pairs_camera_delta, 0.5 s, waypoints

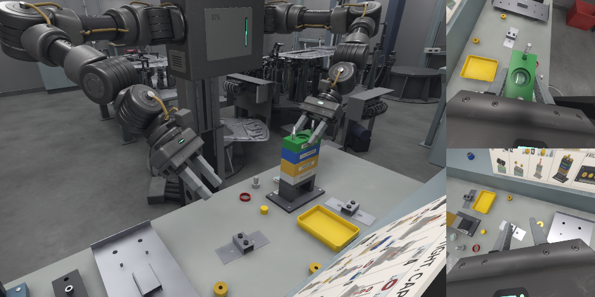R -26 77 540, 66 74 7, -38 42 -82, 37. L 231 -32 774, -56 83 -5, -58 -35 73, 52. Base. Camera 528, -2 -89 -45

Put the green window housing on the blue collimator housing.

R: position x=+1 y=+0 z=+0 | L: position x=+2 y=+0 z=+2 grip=+14 | base forward=+0 left=+0 turn_left=+0.0
